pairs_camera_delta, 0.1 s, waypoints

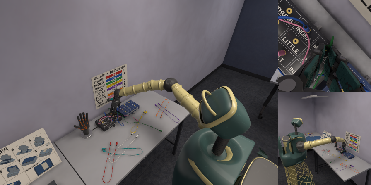R -262 177 1593, -33 73 60, 23 -55 80, 11. Base. Camera 1152, 3 -82 -58

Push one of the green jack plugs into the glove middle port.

position x=+0 y=+3 z=+2 grip=-11 | base forward=+0 left=+0 turn_left=+0.0
